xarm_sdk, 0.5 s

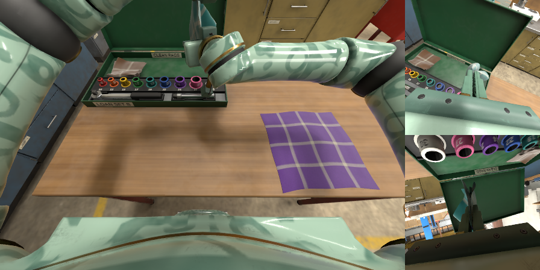R 606 8 175, 92 24 -31, -25 97 0, 4. L 631 11 275, 80 21 -56, 25 -97 -1, 4. Base. Head 0 60. Camera 186 0 385, 50 0 -87, 0 -100 0
right.set_servo_cartesian([605.6, 8.5, 175.2, 179.8, 71.7, -165.5])
right.set_gripper_position(34)
left.set_servo_cartesian([631.1, 11.4, 274.9, -179.1, -55.9, 14.0])
left.set_gripper_position(28)
base.move(0.0, 0.0, 0.0)
head.move(-0.1, 60.2)

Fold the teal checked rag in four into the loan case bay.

right.set_servo_cartesian([604.6, 2.9, 173.3, 183.5, 63.2, -158.5])
right.set_gripper_position(0)
left.set_servo_cartesian([642.7, 15.4, 268.9, -181.6, -47.5, 19.4])
left.set_gripper_position(0)
